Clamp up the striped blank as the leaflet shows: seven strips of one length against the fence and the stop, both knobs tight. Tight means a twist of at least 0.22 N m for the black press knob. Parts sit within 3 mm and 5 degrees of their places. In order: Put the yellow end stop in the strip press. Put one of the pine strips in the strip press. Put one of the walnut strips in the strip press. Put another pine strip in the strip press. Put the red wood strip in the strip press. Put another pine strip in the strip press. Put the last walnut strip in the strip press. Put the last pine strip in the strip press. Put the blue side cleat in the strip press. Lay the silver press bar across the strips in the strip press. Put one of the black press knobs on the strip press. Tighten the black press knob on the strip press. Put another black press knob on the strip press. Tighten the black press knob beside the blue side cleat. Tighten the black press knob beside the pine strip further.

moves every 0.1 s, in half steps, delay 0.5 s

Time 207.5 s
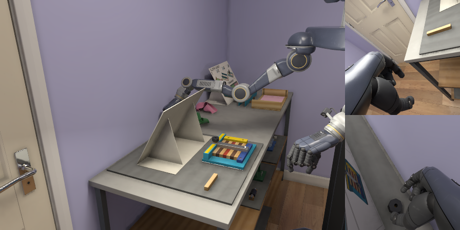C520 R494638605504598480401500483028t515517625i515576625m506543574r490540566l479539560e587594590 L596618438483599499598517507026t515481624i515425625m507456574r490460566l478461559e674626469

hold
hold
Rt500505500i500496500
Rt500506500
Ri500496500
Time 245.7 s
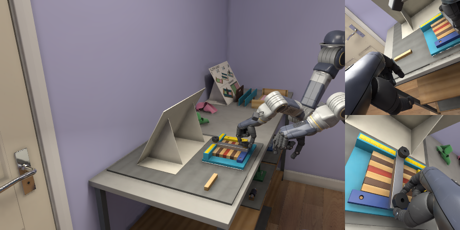C520 R576635523499600500432499573014t514526624i515567625m507545563r490542556l478541551e648614553 L595618466484599505595517472026t515481624i515425625m507456574r490460566l478461559e679626469

R502502501500384500500t499498500i500502500
R503500499500386500500t499497500i500503500
R503500499499386502500t499497500i500503500
R502500501497384501500
R503500503498384499500t500497500m500499504r500499504l500500502
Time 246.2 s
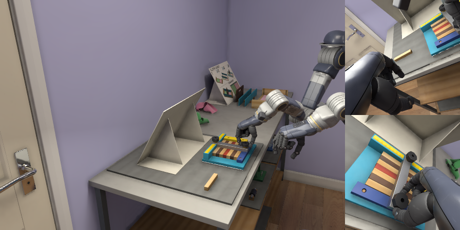C520 R576635523500600500412500547016t515525624i515568625m507545563r490542556l478541551e652618559 L595618466484599505594517472026t515481624i515425625m507456574r490460566l478461559e679626469

R501498503498386499500t501498500m500498507l500499503
R502498501498386499500t501499500m500499509r500497504l500498506
R502498501498384499500r500499505
R502496501498384499500i501501500m499501504l500500503
R502496501498384499500r500501503l501500502
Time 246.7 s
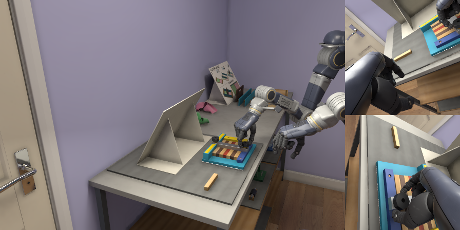C520 R576635523500600501418500442022t514521624i514572625m507545563r490542556l478541551e656621570 L595618466484599505595517472026t515481624i515425625m507456574r490460566l478461559e679626469

R502496501501394498500m500500502r500500502
R504496501500436500500r500500502
R504496501498478499500m500500501l500500501
hold
hold
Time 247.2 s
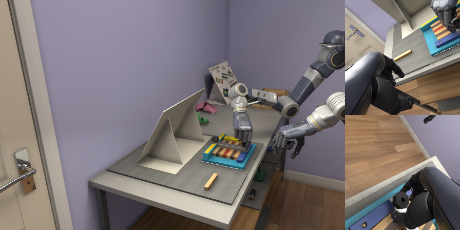C520 R576635523499600500514500401023t515520624i515573625m507543572r490540563l478539557e636608574 L595618466484599505595517472026t515481624i515425625m507456574r490460566l478461559e679626469

hold
hold
R502500501502502501500t500505500i499496500
R502500501502504501500
R504500501500504500500t500505500
